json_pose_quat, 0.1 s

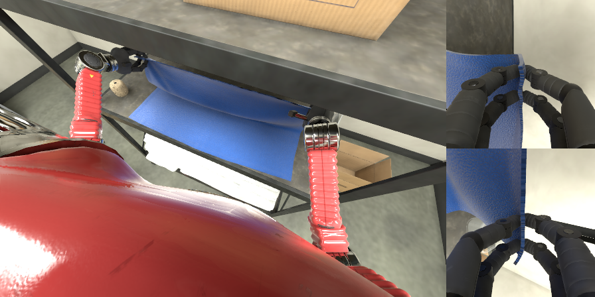R 564 -127 1067, 88 -6 -47, 47 4 88, 0, tips 17 -5 146, 18 8 147, -18 6 148, -18 -5 147. L 548 657 1067, 91 -1 -41, 41 0 91, 0, tips 19 7 147, 18 -6 147, -18 -8 148, -18 7 147. Head 25 63. Camera 70 27 1515, 41 19 -89, 42 -91 0
{"right": {"position": [0.564, -0.127, 1.067], "rotation": [0.387, 0.605, 0.607, 0.339], "gripper": 0.000, "thumb": [0.017, -0.005, 0.146], "index": [0.018, 0.008, 0.147], "middle": [-0.018, 0.006, 0.148], "ring": [-0.018, -0.005, 0.147]}, "left": {"position": [0.548, 0.657, 1.067], "rotation": [0.386, 0.596, 0.591, 0.383], "gripper": 0.000, "thumb": [0.019, 0.007, 0.147], "index": [0.018, -0.006, 0.147], "middle": [-0.018, -0.008, 0.148], "ring": [-0.018, 0.007, 0.147]}, "head": [0.428, 1.100]}

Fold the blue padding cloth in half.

{"right": {"position": [0.602, -0.127, 1.072], "rotation": [0.419, 0.596, 0.598, 0.333], "thumb": [0.019, 0.026, 0.125], "index": [0.018, -0.038, 0.112], "middle": [-0.018, -0.039, 0.111], "ring": [-0.018, 0.039, 0.112]}, "left": {"position": [0.587, 0.657, 1.072], "rotation": [0.400, 0.584, 0.582, 0.400], "thumb": [0.019, -0.025, 0.125], "index": [0.018, 0.038, 0.111], "middle": [-0.018, 0.037, 0.113], "ring": [-0.018, -0.037, 0.113]}, "head": [0.429, 1.100]}
